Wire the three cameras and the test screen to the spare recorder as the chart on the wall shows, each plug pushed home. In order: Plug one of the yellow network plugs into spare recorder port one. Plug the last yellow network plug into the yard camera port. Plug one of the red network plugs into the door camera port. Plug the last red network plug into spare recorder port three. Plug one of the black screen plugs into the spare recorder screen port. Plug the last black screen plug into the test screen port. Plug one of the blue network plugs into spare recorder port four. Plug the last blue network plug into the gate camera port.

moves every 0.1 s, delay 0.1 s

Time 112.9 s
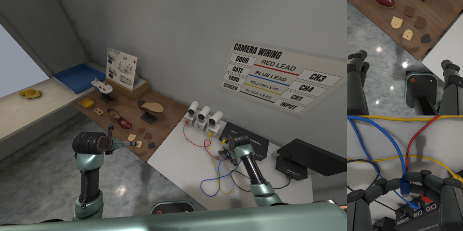C549 R587679320517598505478499598008t500485629i512508630m488513630e587627239 L433636318499591542600499506126t500575645i512426647m488426647e432632229

B503503543
B502502527
B501501511
hold
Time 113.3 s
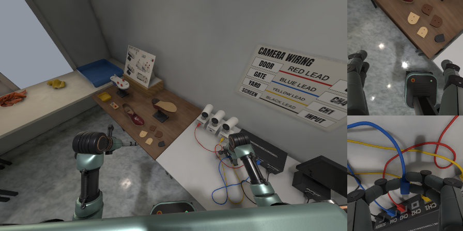C549 R587679320517598505478499598008t500485629i512509630m488513630e587628239 L433636318499591542600499506126t500575645i512426647m488426647e432632229

hold
hold
hold
hold
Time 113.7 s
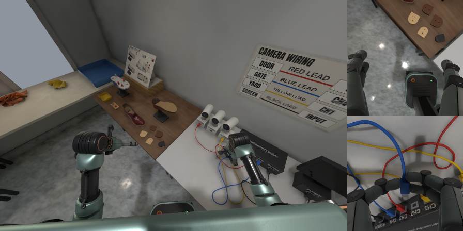C549 R587679320517598505478499598008t500485629i512508630m488513630e587628239 L433636318499591542600499506126t500575645i512426647m488426647e431632230

R495500505500497500500
R489501513500493500500
R481502527500488500500
R476504537500483500500
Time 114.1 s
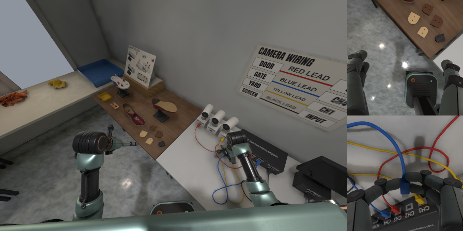C549 R583680326516599506469499595008t500485629i512508630m488513630e580629244 L433636318499591542600499506126t500575645i512426647m488426647e431632230

R472504542501481500500
R471504541501481500500t500511494i500491496m500490495
R471503540501481500500t500513493i500490495m500489495
R471503541501480500500t500514492i500489494m500488494
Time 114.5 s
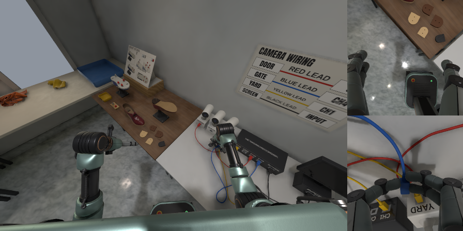C549 R571682343514599510445499583008t500485629i512508630m488513630e567630258 L433636318499591542600499506126t500575645i512426647m488426647e432632229

R473505541501481500500
R477507541500482500500
R487509537500487500500
R497509530501492500500
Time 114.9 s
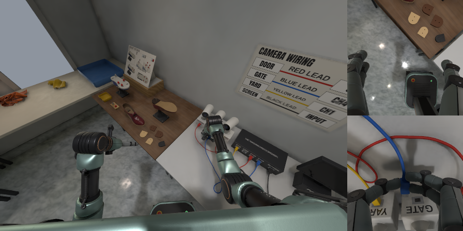C549 R562686360511599513426499567008t500485629i512508630m488513631e559624273 L433636318499591542600499506126t500575645i512426647m488426647e432632229

R505508519501496501500
R507505511
R505502504t500513492i500490495
Rt500510494i500492496m500491495
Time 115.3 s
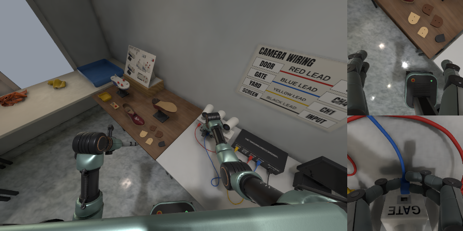C549 R563689366509599514424498564008t500485629i512508630m488513631e560621279 L433636318499591542600499506126t500575645i512426647m488426647e432632229

hold
Rm500491496
hold
R501499500
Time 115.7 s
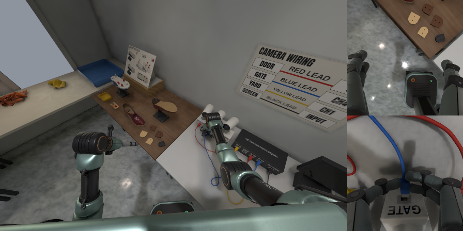C549 R563689366509599514424498564008t500485629i512508630m488513631e560621279 L433636318499591542600499506126t500575645i512426647m488426647e432632229

R502498501
R503498501
R504499501500500501500
R504500502
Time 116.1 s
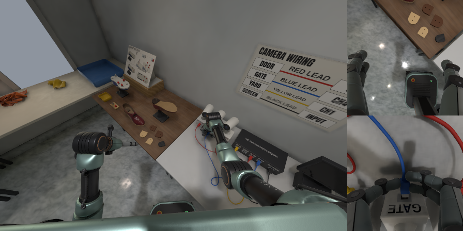C549 R564689367509599514424498565008t500485629i512508630m488513631e561621280 L433636318499591542600499506126t500575645i512426647m488426647e432632229

R504499502
R503499502
R504499503
R504499504
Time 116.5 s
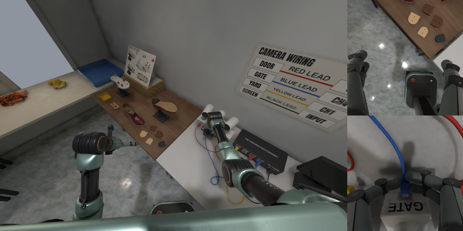C549 R566689368509599514424498565008t500485629i512508630m488513631e562620281 L433636318499591542600499506126t500575645i512426647m488426647e432632229

R504499504501500500500t500511494m500490495
R505499505t500513493i500490495m500489495
R505499505t500514492i500489494m500488494
R505498505t500515491m500487493
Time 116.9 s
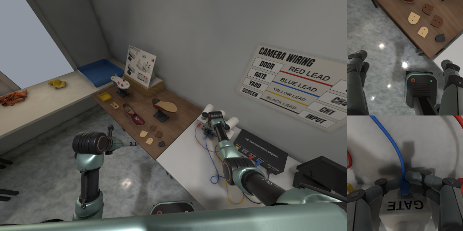C549 R567689370508599514424497565008t500485629i512508630m488512631e563619283 L433636318499591542600499506126t500575645i512426647m488426647e432632230

R506498506
R507498507
R507498507
R507498507
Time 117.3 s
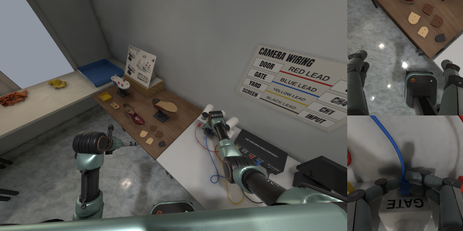C549 R568689371508599514424497565008t500485629i512508630m488512630e563618285 L433636318499591542600499506126t500575645i512426647m488426647e432632230

R507498507
R508498508
R509498509
R501500500500500500500
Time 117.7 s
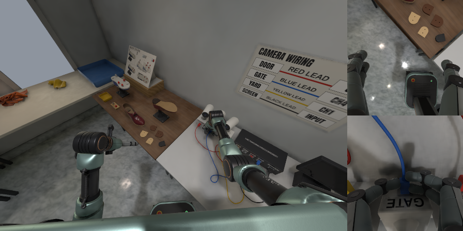C549 R568689372508599514424497565008t500485629i512508630m488512630e564617286 L433636318499591542600499506126t500575645i512426647m488426647e433632231

R501499500
R501500501
hold
R502499501501500500500
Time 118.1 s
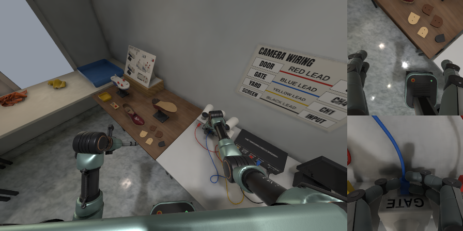C549 R567689370508599514424498565008t500485629i512508630m488512631e563618284 L433636318499591542600499506126t500575645i512426647m488426647e432632230

hold
hold
R501498500
R500498498
hold
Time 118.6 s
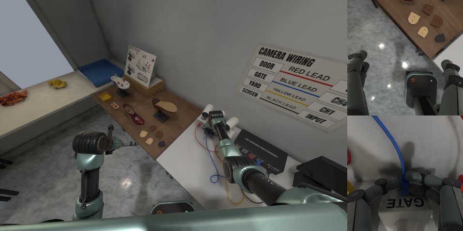C549 R567689370508599514424497565008t500485630i512508630m488512631e563619283 L433636318499591542600499506126t500575645i512426647m488426647e432632230

Rt500513492i500490495m500489494
Rt500511494i500492496m500490495
hold
R500499499t500510494i500493496m500491495
R501500500t500505497i500499498m500496497
Rt500496499i500509500m500506499
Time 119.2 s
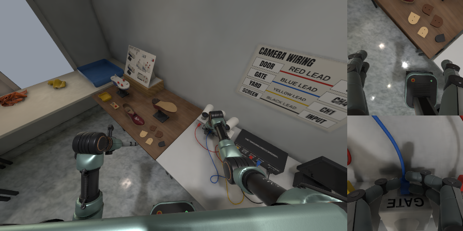C549 R567689370508599514424497565008t500485630i512508630m488512631e563619283 L433636318499591542600499506126t500575645i512426647m488426647e432632229

R501499499t500490501i500511500m500511500
R500497499t500489500i500513500m500512500
R498495497i500511500
R495491495t500497500i500507501m500503500
